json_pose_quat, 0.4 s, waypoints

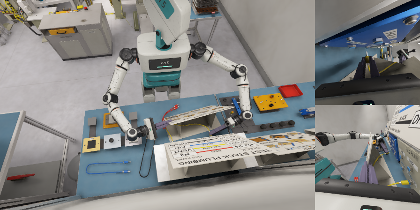R 472 4 185, -31 93 -22, 85 16 -50, 2. L 543 296 64, 27 -86 -44, 4 -45 89, 14. Base. Camera 795 -100 1060, -46 3 -89, 9 100 -1
{"right": {"position": [0.472, 0.004, 0.185], "rotation": [0.584, -0.610, -0.490, -0.217], "gripper": 0.002}, "left": {"position": [0.543, 0.296, 0.064], "rotation": [0.519, 0.843, 0.091, 0.106], "gripper": 0.014}, "base": [0.000, 0.000, 0.000]}

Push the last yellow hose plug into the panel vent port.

{"right": {"position": [0.471, 0.004, 0.185], "rotation": [0.584, -0.609, -0.492, -0.216], "gripper": 0.000}, "left": {"position": [0.548, 0.268, 0.054], "rotation": [0.538, 0.831, 0.089, 0.112], "gripper": 0.000}}
